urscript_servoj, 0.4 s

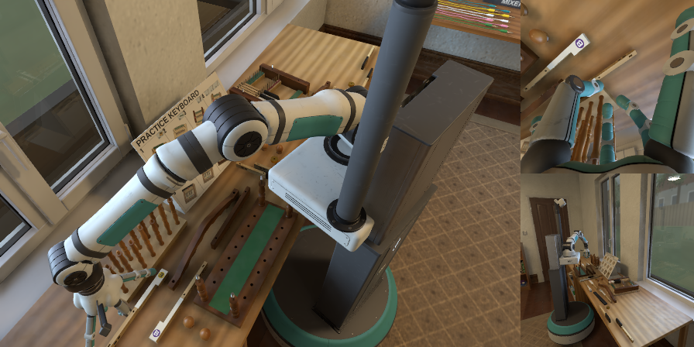R joints -75 63 57 0 59 58, 246 694 131, 0 -1 -100, 95 31 0, 30, tips 0 -23 147, 113 -37 129, 14 19 147, -13 19 146, -112 -36 129. Torso joints 672. Base. Camera -220 653 1017, 44 -45 -77, -71 -70 0
servoj([-1.3146, 1.0956, 1.0006, -0.0056, 1.0335, 1.0044])
rq_move(206)
set_thumb([0.000, -0.023, 0.147])
set_index([0.113, -0.037, 0.129])
set_middle([0.014, 0.019, 0.147])
set_ring([-0.013, 0.019, 0.146])
set_little([-0.112, -0.036, 0.129])
set_torso([0.672])
set_base([0.000, 0.000, 0.0000])

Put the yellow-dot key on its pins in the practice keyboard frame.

servoj([-1.3134, 1.1694, 0.9808, -0.0062, 0.9753, 1.0026])
set_index([0.112, -0.036, 0.130])
set_ring([-0.013, 0.019, 0.147])
set_little([-0.113, -0.036, 0.129])
set_base([0.000, 0.000, 0.0001])
